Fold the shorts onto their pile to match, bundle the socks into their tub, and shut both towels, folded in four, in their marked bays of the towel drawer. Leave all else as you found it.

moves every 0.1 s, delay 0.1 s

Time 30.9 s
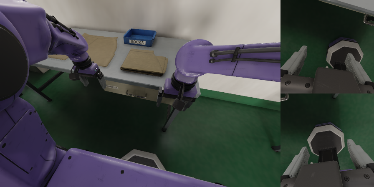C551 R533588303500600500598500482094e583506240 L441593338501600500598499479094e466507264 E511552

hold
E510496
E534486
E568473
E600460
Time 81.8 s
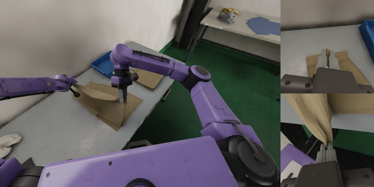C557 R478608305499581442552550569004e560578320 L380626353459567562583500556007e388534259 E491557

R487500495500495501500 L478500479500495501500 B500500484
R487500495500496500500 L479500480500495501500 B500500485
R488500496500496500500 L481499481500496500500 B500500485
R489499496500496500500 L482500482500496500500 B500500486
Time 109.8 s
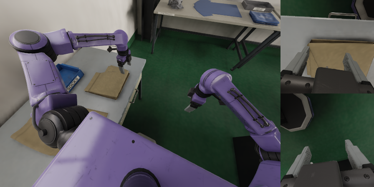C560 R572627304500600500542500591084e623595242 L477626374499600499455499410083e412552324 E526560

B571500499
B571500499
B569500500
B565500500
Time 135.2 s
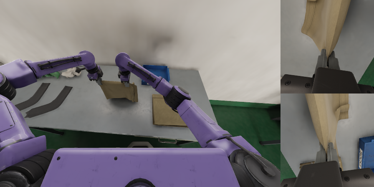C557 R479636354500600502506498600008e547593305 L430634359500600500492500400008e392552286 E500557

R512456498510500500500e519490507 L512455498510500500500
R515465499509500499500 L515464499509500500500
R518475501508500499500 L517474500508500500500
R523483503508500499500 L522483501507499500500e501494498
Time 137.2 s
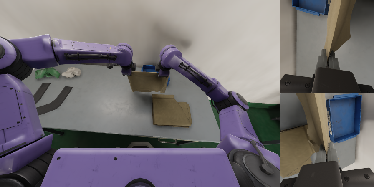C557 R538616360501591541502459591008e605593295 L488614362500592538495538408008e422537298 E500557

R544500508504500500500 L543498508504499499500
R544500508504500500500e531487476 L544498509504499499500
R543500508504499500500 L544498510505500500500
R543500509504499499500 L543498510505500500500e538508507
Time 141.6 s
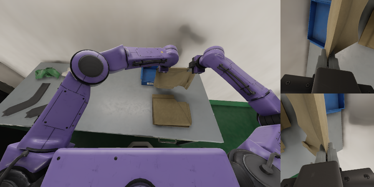C557 R586616372502585553501447585008e627583273 L536615374501586552497552414007e466549302 E500557

hold
hold
hold
hold
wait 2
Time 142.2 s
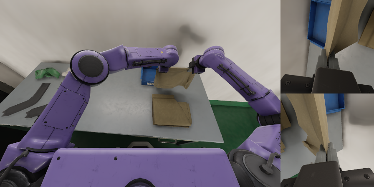C557 R586616372502585553501447585008e627583273 L536615374501586552497552414007e466549302 E500557

Re502491499
Re503482499
Re504476498
Re504475497
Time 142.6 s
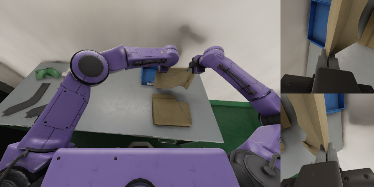C557 R586616372502585553500447585008e628579273 L536615374501586552497552414007e466549302 E500557

Re503474497 Le500500500
Re502474497 Le499500500
Re501475497
Re499475499
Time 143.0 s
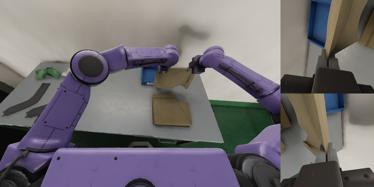C557 R586616372502585553501447585008e629570272 L536614374501586552497552414007e466549302 E500557

Re499474498
Re498476499
Re497474499
Re495473500
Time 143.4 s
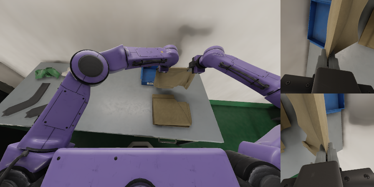C557 R586616372502585553501447585008e628562272 L536615374501586552497552414007e466550302 E500557

Re493469500
Re491467500
R500499499e489465500
R500499499500500500500e486463501
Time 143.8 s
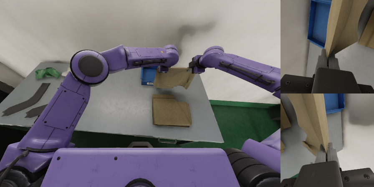C557 R586616372502585553500447585008e625552272 L536615374501586552497552414007e466550302 E500557

Re482461502
Re478459502
Re474458503
Re469458504
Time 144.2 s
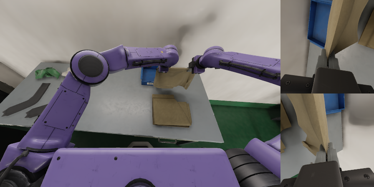C557 R585616372501585553500447585008e619539273 L536615374500586552497552414007e466550302 E500557

Re465459505
Re462462506
Re461466506
R500505499e465475508 L499504500
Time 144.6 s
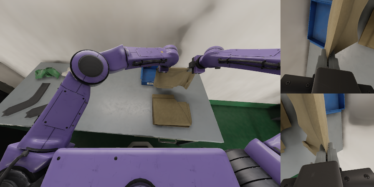C557 R586616372501585553500447585008e607526275 L536614374500586552497552414007e466550302 E500557

R499516500e473487512 L499515499
R499526499e480497516 L498524499
R500532498 L498530498
R500533497 L498532498
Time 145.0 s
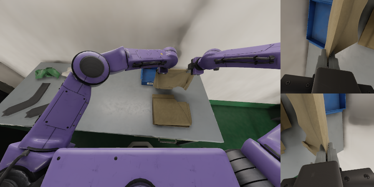C557 R586622372502585553500447585008e599523279 L536620374501586552497552414007e466552303 E500557

R500532495501500500500 L498532497501500500500
R499531493 L498532494e501513503
R498531491502500500500 L498532491502500500500
R498531489 L499531488
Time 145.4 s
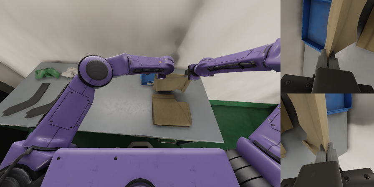C557 R585633371501584554501446584008e589523286 L535630373500585552497552415007e467556304 E500557

R499528487 L499529487502500500500e501509502
R499524485502500500500 L499525485502500500500e497509503
R500520482 L499522481502500500500e496507503
R501518479503500499500 L500520477503500500500e496506503
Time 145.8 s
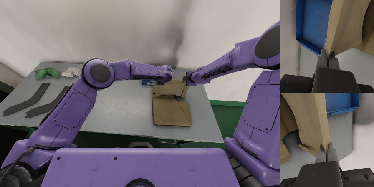C557 R585642366501584555501445584007e567526294 L535640369500584554497554416007e467559304 E500557

R502516477503500499500e467512509 L500518475e495505503
R501516474503500499500e473512507 L500517473503500500500e496504502
R500516472e477512506 L500516471e497504502
R499516470502500500500e481512505 L499516470502500500500e496506502
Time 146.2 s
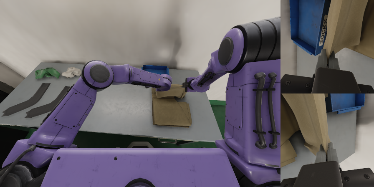C557 R585648359501582557500443582007e556530297 L535646361500583556497556417007e465561305 E500557

R500516469503500500500e489510505 L499514468502500500500e497506502
R499516469e495509505 L499514468502500500500e500504501
R500515469503500500500e499508505 L499514467502500500500e501504501
R500515469e503508506 L499515468502500500500e500509501
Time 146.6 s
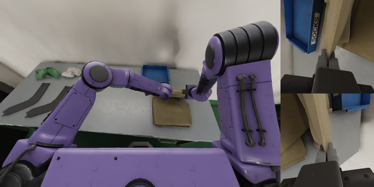C557 R585653349501580560500440580007e554532298 L535651350500582558497558418007e465562306 E500557

R499515468502500500500e504509507 L499516469503500500500e498515503
R498515468502500499500e501512508 L499516470e497519503
R498516469502500499500e498516509 L498516470503500500500e499519502
R499516470503500499500e497519510 L498516471e500518501
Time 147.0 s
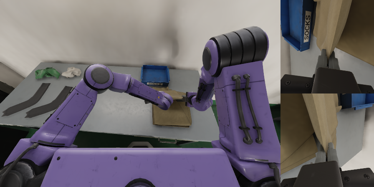C557 R585659339501579561500439579007e554536301 L535657340500580560497560420007e464567306 E500557

R499516472e498522510 L499515471503500500500e500520501
R500517471503500500500e499524512 L500515472e500524500
R500517471e500526512 L501516472503500500500e499528501
R500517471502500500500e501529511 L500517473e501526499
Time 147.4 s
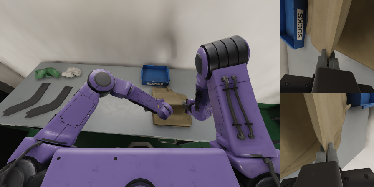C557 R584664329502577564500436577007e553544304 L535662331500578562497562422007e464575307 E500557

R499517471502500500500 L499517473503500500500e503525497
R499516471503500500500 L499516472e503526496
R499516471 L499515471503500500500e499528496
R499516471502500500500 L500515470e499532494
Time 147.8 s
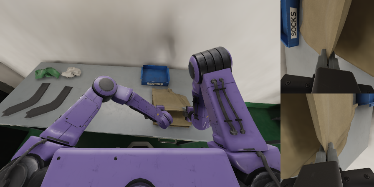C557 R584670320502575566500434575007e554553308 L535667322500577564497564423007e465583305 E500557

R499516471502500500500 L500516470502500500500e500535492
R499515471503500500500 L499516471503500500500e498535491
R499515472 L499516471e500532490
R500512476502500500500 L499513476502500500500e502523491
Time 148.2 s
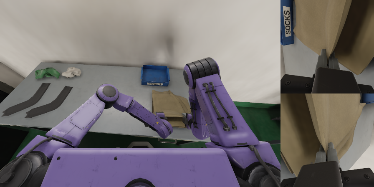C557 R584675311502574568500432574007e554565310 L535672312500575566497566425007e464595303 E500557

R500508485
L500504492
hold
hold
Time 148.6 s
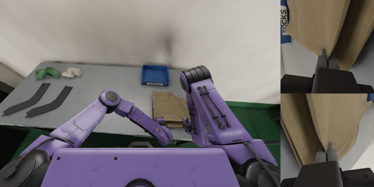C557 R585677306502572569500431572008e555570311 L535675308501574568497568426008e466598301 E500557

hold
hold
hold
hold
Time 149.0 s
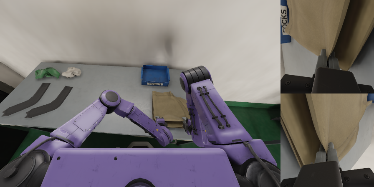C557 R584677306502572570500430572008e555570311 L535675307501574568497568426008e466598301 E500557

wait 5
R500503492 L499502493e496509498
R499504487498500500505 L499503488499500500505e494517495
R499504486 L499503487e494517495
R499504490498500500510 L500502491499500500509
R500503494
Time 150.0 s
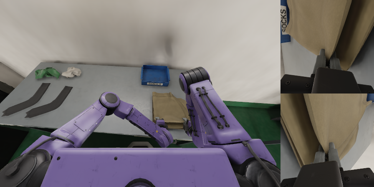C557 R585677304502572570500430572019e555572311 L535675305501573568497568427020e464602300 E500557

R500505496498500501512 L500503497499500500510
R501503495497500501500 L500502497498500500500
R501504493495500501509 L499502495496500501509
R505501488492500500500 L496499491494500501500
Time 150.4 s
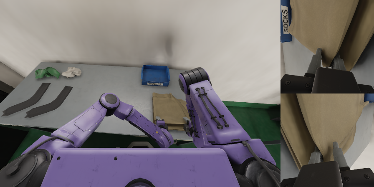C557 R585675303502571570501430571033e555571310 L535673304501573569498569427034e465602300 E500557

R509499486490499500510 L491496488493500501509
R515493485490500500500 L487491487493500501500
R520490488489500500504 L483487490493500501503
R522485492487500500500 L482483494491500501500e476491510
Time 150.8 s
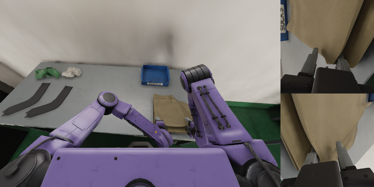C557 R587674299501578563501437578046e555566310 L532671300501578563497563423046e460600302 E500557

R522483497484499500500 L478482497489499501500
R525480500482500500500 L473481500487499500500
R528478502481500500504 L470480502486499500504
R532477504481501500500e510448484 L468480503486499500500e456485509
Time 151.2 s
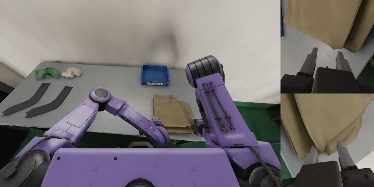C557 R594668297500587549500451587050e555553308 L524665299501585553497553415050e449596306 E500557

R533478505480501500503e514450482 L467480504485499500503e453486506
R532477506481504501500 L465479506484496500500e449486503
R531476508481506501504 L462477510482494499503e445485499
R529475510482509501500 L458477517481492499500e441484495
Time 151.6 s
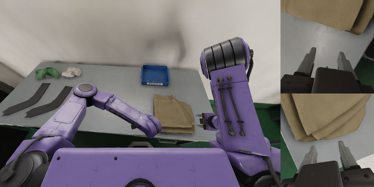C557 R604661299500596529503471596057e559538302 L513658301500593537500537407056e432591307 E500557

R528475514482510501503 L454478523481491498504e438486489
R527475516482510501500 L450477527481490498500e437485484
R525477517483509501500 L450478527481490498500
R518483512488507500500 L463484520
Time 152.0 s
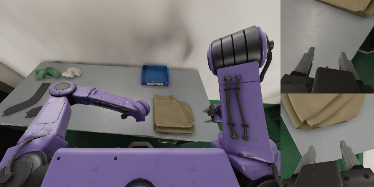C557 R613652303500600509513491599060e556536301 L498651308500599517510517402060e412586303 E500557

R510491506493504500500 L480491511493496499500
L493497504497499500500
hold
hold
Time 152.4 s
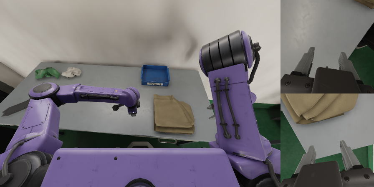C557 R617649305500600501518499598060e555538302 L491648312501600508514507401060e407584300 E500557

hold
B496500500
B484500500
B468500500
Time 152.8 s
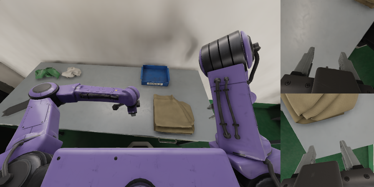C557 R617649305500600500518500598060e555538299 L491648311500600507514507401060e407584298 E500557

B455500500
B451500500
B456500500
B469500500
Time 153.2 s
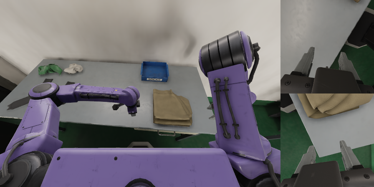C557 R617649306500600501518499598060e554538301 L491647312500600508514508401060e407585300 E500557

B486500500
hold
hold
hold
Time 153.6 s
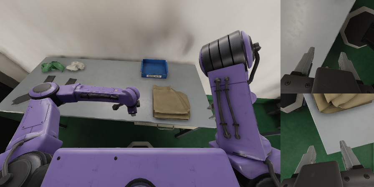C557 R617649305500600501518499598060e554538301 L491648312500600507514507401060e407584300 E500557

hold
hold
hold
hold
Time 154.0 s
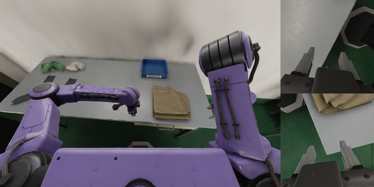C557 R617649306500600501518499598060e554538303 L491648312500600508514507401060e407584301 E500557

hold
hold
hold
R486506504503498500506e501490495 L521505503502502500506
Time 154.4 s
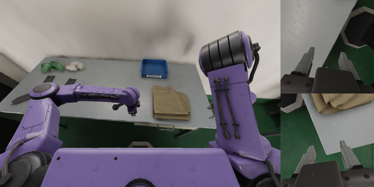C557 R617649305500600500518499598060e554538302 L491648312500600507514507401060e407584300 E500557

R472513511507496499512e500484491 L541511507505504501512
R462518515509494499500e505478487 L556517509506506501500
R460520516510493499507e507481488 L559519508508506501506
R461519514510493499500e506487492 L557519507508506501500
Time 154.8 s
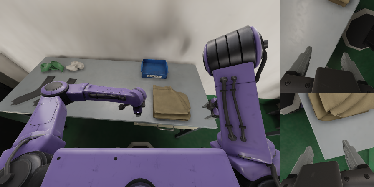C557 R608653308501600508514492599079e556532298 L503651314499599512510512401078e422588306 E500557

R462518512510494499506 L553518505508506500507
R465518510511494499500 L549518505508507500500e549513502
R468519509510494499504e495508505 L546519506508507500504e545514498
R471521507510494499500e493512507 L542520504507506500500e542515496
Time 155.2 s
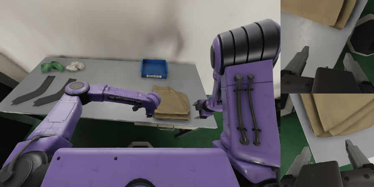C557 R596660313501598519506481598089e555532299 L520658316499598520503520402089e439592308 E500557

R472521505508495499500e492515508 L539521502506505500500e539515494
R473522503506497499500e492516508 L537522501e536514492
R474523502e494516508 L534522500e535514490
R477523501e498515508 L530523500e531514489
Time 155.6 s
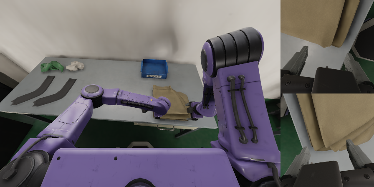C557 R587667314501596528501472596089e552537301 L533665317500597526498526403089e452597305 E500557

R481522500e501514508 L526523499e527513489
R487519500 L518522499e519513490
R492517500 L510519500
R496516500 L503517499
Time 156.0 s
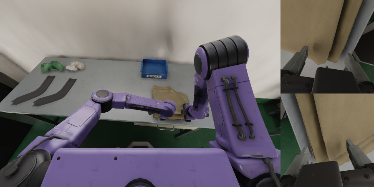C557 R581674314501596528501472596089e552542303 L541672317500597526497526403089e459601302 E500557

R499515500 L500515500
R500514501 L499514499
R501512501e506510505 L500512500
R500508500 L500508500
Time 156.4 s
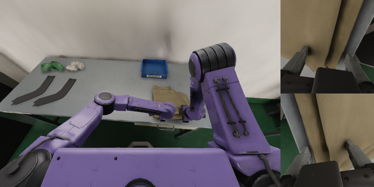C557 R581679315501596528501472596089e552547306 L542677317500596526497526404089e460603301 E500557

R500504500
L500503500
hold
hold
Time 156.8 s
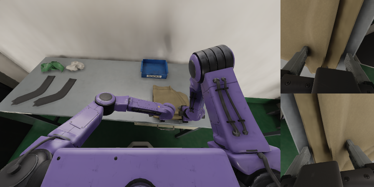C557 R581680315501596530501470596089e553548306 L542678317500596527497527404090e460603301 E500557

hold
R501503502500500500494 L500502502501500500494
R501503504502499500487 L500502504503500500488
R501503505504499500500 L500502505504500500500
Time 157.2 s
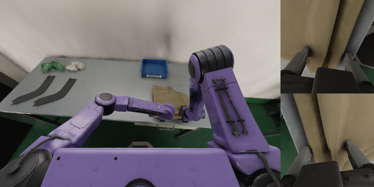C557 R581680315501595531501469595078e552548306 L542678318501596529497529404078e460603301 E500557

R501503506505500500493e501506502 L500503505505500500494
R501504508506500500500e504506503 L501503506505500500500
R501503509506500500493e507504503 L501503506505500500494
R501504509506500500500e506505503 L501503507505500500500
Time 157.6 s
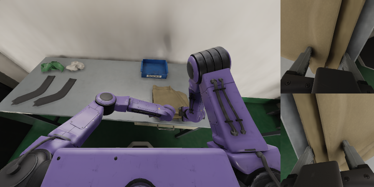C557 R581680317501593537500463593067e553550307 L542678320501593536497536407068e461602302 E500557

R500503507505500500494e506506502 L500503507505500500494
R500503507506500500500e503506503 L500503506506500500500
R500503507506500500495 L500503506506500500494
R500503507506500500500 L500503506506500500500
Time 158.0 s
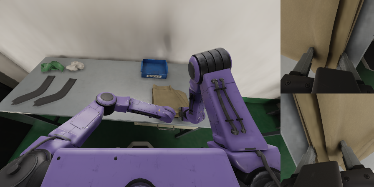C557 R581680319501590543500457590058e554551308 L542678321501591542497542409060e462602302 E500557

R500503507507500500495 L499503506506499500494e502503498
R500503508507500500500e500511503 L499503507506499501500e502504498
R500503507507500500500e504509503 L500503506505499501500
L500503506504500501500
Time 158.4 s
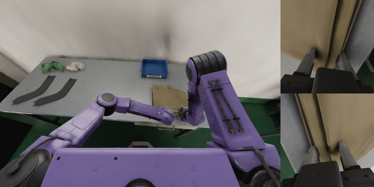C557 R581680320502587549500451587053e554553309 L542678322501588548497548412055e462603301 E500557

hold
hold
L500504505500499500500
hold
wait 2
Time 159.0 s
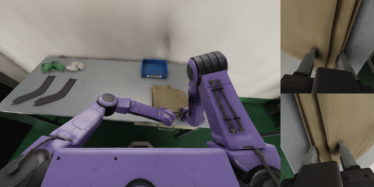C557 R581680320502586551500449586053e555553309 L542678322501587549497549413055e463603301 E500557

hold
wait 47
R500503503503500501509 L499502503502499500507
R500501500504500501518 L499501502504499500516
R500502495505500500500 L499501499505500500500
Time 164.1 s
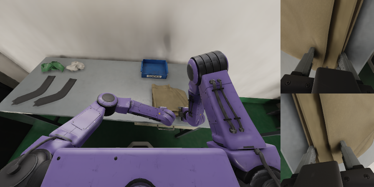C557 R581679321502585553500447585069e555553308 L542679322501586550497550414071e463603301 E500557

R500503491505500500510 L501497497506500500508
R500500492505500500500e501510502 L501495496506500500500
R500496492505500500509e506504502 L501495495506500500508
R499495492505500500500e506503502 L499495495506500500500
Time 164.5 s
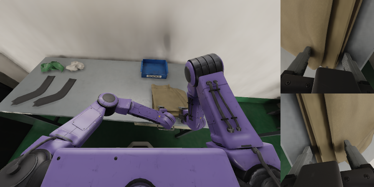C557 R581679317501582557500443582088e554556309 L541677320501583556497556417087e463602300 E500557

R499495492505500500500 L499496495505500500500
R499497494
hold
hold
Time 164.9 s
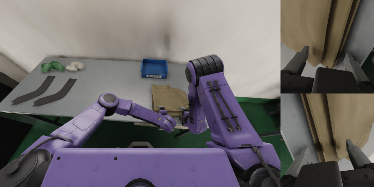C557 R581678316502580560500440580088e554557309 L541676319501580560497560420087e463603300 E500557

hold
R499500507 L500500506
R499500513 L500500512
R500500518 L500500517
R501501517 L500500517
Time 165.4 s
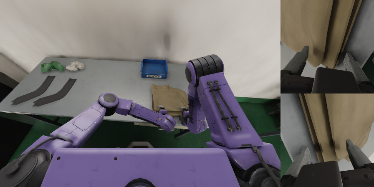C557 R580678318501580560500440580088e554556309 L541676321501580560497560420087e463602301 E500557

R501500515 L500500514e499500501
R500500513 L500500513e499501500
R500500512 L500500510e499501500
R500500510 L500500508e499500500
